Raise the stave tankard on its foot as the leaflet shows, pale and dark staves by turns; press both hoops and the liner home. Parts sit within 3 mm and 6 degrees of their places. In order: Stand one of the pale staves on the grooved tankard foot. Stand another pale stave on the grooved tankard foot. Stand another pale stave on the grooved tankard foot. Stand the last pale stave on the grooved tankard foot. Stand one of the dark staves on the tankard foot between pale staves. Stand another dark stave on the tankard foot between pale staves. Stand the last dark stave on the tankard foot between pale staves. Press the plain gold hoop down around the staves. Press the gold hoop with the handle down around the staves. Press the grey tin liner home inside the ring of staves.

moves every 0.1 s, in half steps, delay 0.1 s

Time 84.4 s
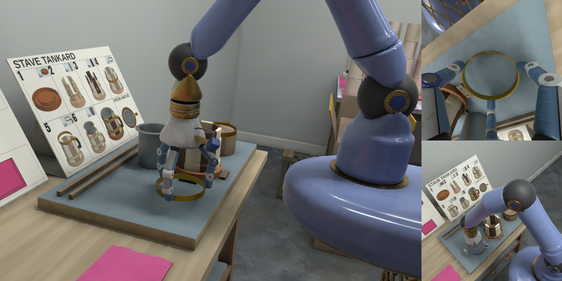C519 R491588433498600503402499479100t500439647i549527647m451527646e542466442

R502384527
R510382553
R520392579
R525416602
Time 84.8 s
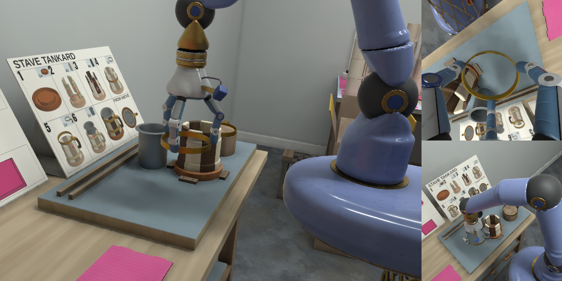C519 R493564441497600503402498479100t500439647i549527647m451527646e558458444

R527448615
R525494608
R523530590
R516538559
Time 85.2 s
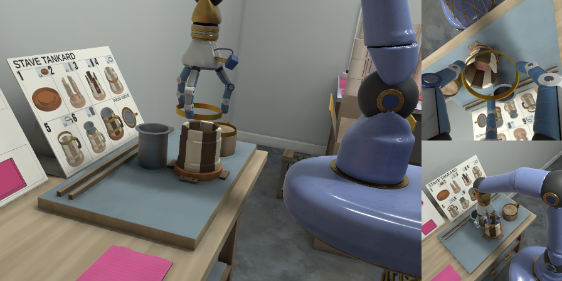C519 R498556463497600503402498479100t500439647i549527647m451527646e566455448

R510528531
R503518511
R500516506
R500512503
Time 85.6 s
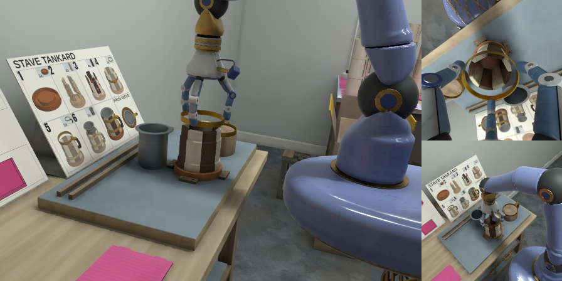C519 R500562469498600503402499479099t500439647i549527647m451527646e564456450

R500508500
hold
Ri464479491
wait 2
R500502503500500497500
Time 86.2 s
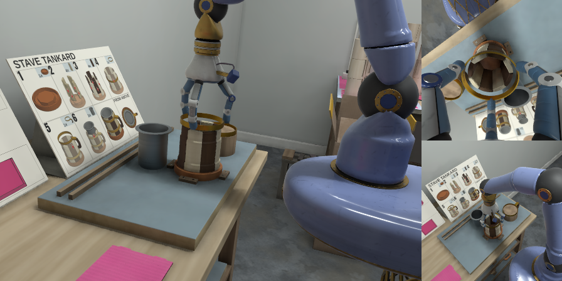C519 R500564470498600504402499479099t500439647i549527646m451527646e563456451

R500506503
R499512501
R499518499
R500522500
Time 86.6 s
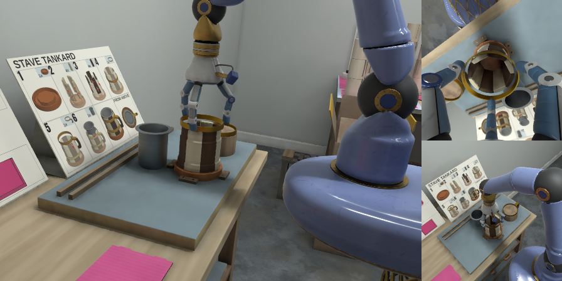C519 R500565470499600503402500479099t500439647i549527646m451527646e561457451

R500526503m536479491
R501532501
R500538497
R500542497
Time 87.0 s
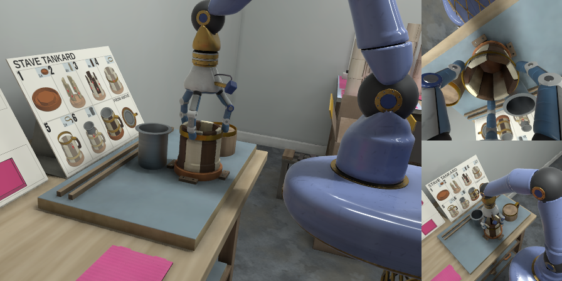C519 R500571470499600503402500479099t500439647i549527646m451527646e558458453

R501542501
R503540503
R501534501
R500526500
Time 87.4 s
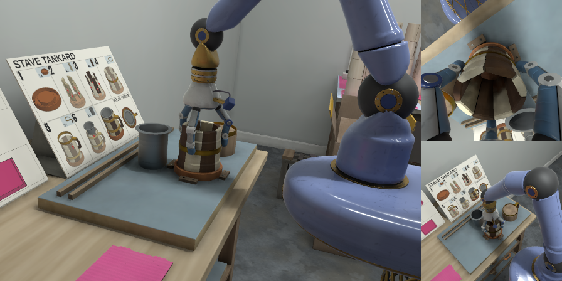C519 R500580470499600503402500479099t500439647i549527646m451527646e553461455

R501518499
R503510500
R503506500
R501506501
